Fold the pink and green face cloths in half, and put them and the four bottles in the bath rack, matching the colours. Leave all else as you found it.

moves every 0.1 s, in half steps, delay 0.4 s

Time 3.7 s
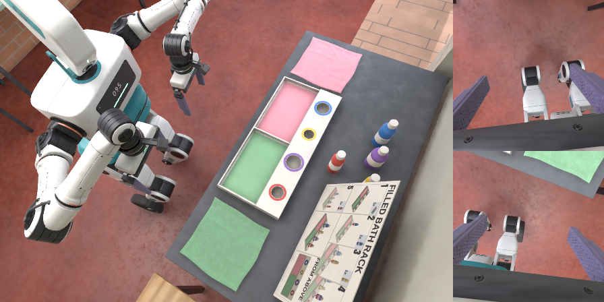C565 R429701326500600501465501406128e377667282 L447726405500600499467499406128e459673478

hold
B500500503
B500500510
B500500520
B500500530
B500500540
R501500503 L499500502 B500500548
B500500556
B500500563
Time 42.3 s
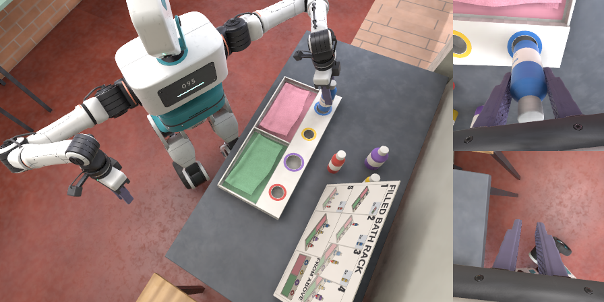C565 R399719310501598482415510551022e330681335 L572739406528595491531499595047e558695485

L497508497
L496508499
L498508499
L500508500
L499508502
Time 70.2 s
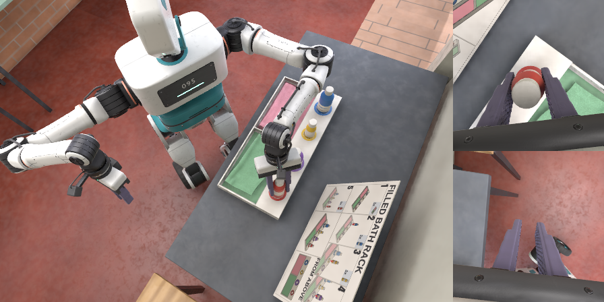C565 R399719310501598482415510551022e330681335 L519743320506595471403499477041e552688404

L499510502
L497510501
L498510499
L498512499
L498508499
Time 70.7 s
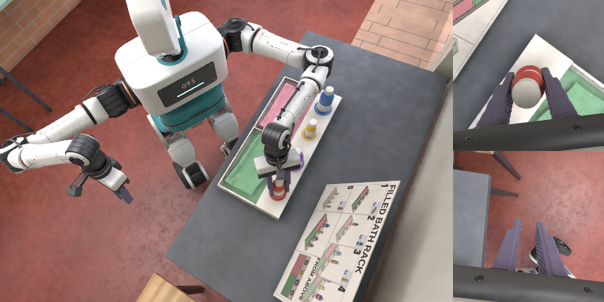C565 R399719310501598482415510551022e330681335 L519745320506595470403499477041e552689404

L498508499
L501510498
L501510498
L501510498
L498512499
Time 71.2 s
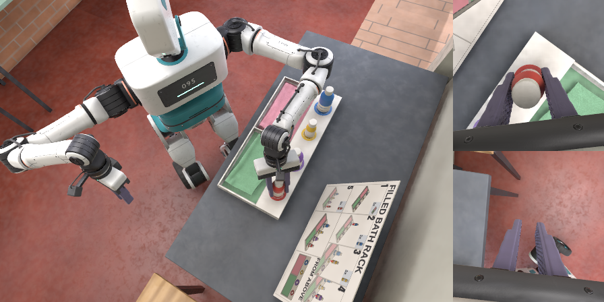C565 R399719310501598482415510551022e330681335 L519748321506595471403499477041e552690404

L498508499
hold
hold
L500502500500500500523
hold
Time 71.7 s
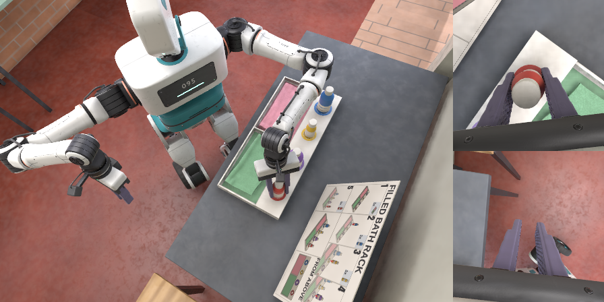C565 R399719310501598482415510551022e330681335 L519751320506595471403499477041e553692404

hold
L500502500
hold
hold
hold
hold
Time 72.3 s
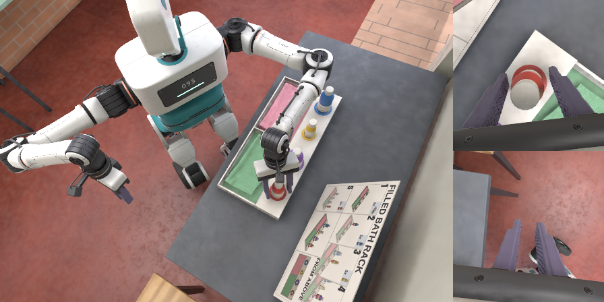C565 R399719310501598482415510551022e330681335 L519752320506595471403499477064e553692404

L499464502e501476504
L499428504
L498404506
L495400509
L482408534
L467424563e506456525
L459444581e511464534
L457462585e511474534
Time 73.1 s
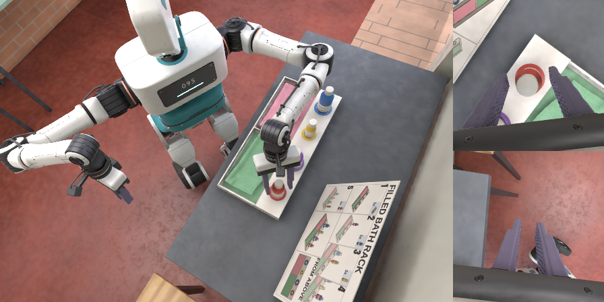C565 R399719310501598482415510551022e330681335 L518735321506595470403499477064e552683404

L466478571
L476490551
L486498527
hold
hold
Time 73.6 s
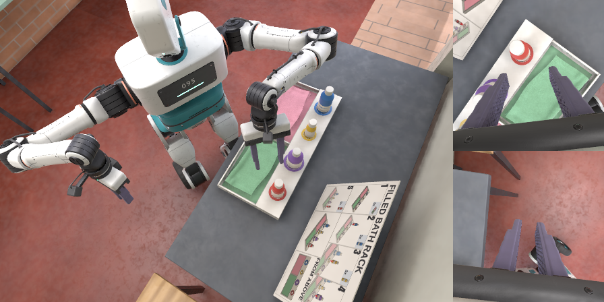C565 R399719310501598482415510551022e330681335 L509719340506595470403499477064e554674412

L500500500
hold
hold
hold
hold
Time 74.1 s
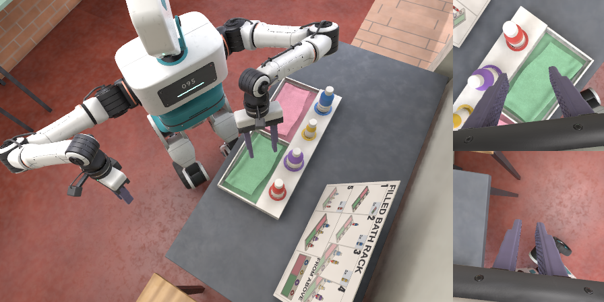C565 R399719310501598482415510551022e330681335 L507718345506595471403499477064e555674413

hold
hold
hold
hold
hold
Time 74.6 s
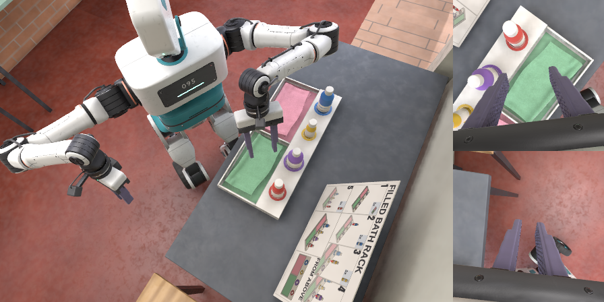C565 R399719310501598482415510551022e330681335 L507718345506595471403499477064e555674413

hold
hold
hold
hold
hold
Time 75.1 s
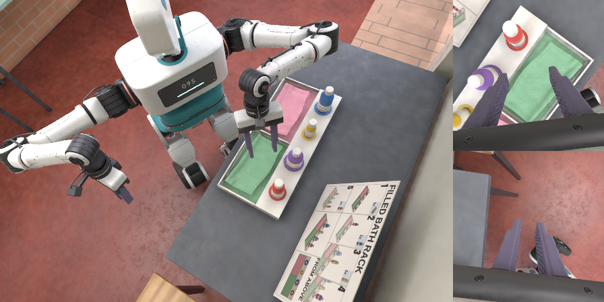C565 R399719310501598482415510551022e330681335 L507718345506595471403499477064e555674413

done
